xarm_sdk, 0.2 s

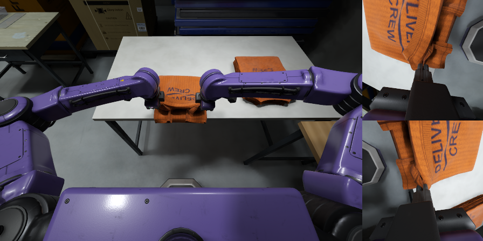R 487 -102 83, 32 0 -95, 95 0 32, 4. L 495 113 83, 32 0 -95, -95 0 -32, 3. Base. Head 0 60. Camera 117 0 588, 50 0 -87, 0 -100 0
right.set_servo_cartesian([487.2, -102.2, 83.5, 161.5, 0.0, 89.9])
right.set_gripper_position(40)
left.set_servo_cartesian([495.2, 113.0, 83.3, -161.4, 0.0, -90.3])
left.set_gripper_position(29)
base.move(0.0, 0.0, 0.0)
head.move(0.1, 60.1)

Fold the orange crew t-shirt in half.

right.set_servo_cartesian([482.7, -102.8, 60.2, 165.5, 0.1, 89.9])
right.set_gripper_position(0)
left.set_servo_cartesian([490.1, 113.5, 59.9, -165.4, 0.0, -90.3])
left.set_gripper_position(7)
base.move(-0.1, 0.0, 0.0)
